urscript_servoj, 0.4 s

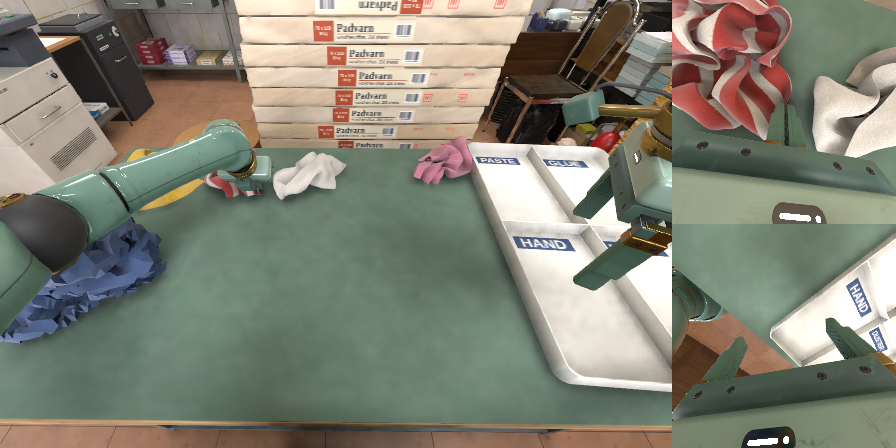R joints 119 70 -87 128 152 -127 44, 381 -300 1042, 0 0 -100, 87 -50 0, 110. L joints 84 24 -81 59 75 -69 60, 729 201 837, 51 -1 -86, -1 -100 0, 2. Torso joints 262. Base. Head 0 48. Camera 177 0 1295, 67 0 -74, 0 -100 0
servoj([2.0780, 1.2276, -1.5244, 2.2283, 2.6598, -2.2216, 0.7756]) # right
rq_move(0) # right
servoj([1.4627, 0.4173, -1.4208, 1.0289, 1.3177, -1.2066, 1.0408]) # left
rq_move(249) # left
set_torso([0.262])
set_base([0.000, 0.000, 0.0000])
set_head([0.0011, 0.8364])

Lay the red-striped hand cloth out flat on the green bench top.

servoj([2.0790, 1.2274, -1.5243, 2.2276, 2.6611, -2.2227, 0.7759]) # right
servoj([1.5331, 0.4951, -1.4332, 1.1978, 1.3862, -1.3266, 1.1468]) # left
rq_move(252) # left
set_base([0.000, 0.000, 0.0001])
set_head([0.0000, 0.8363])
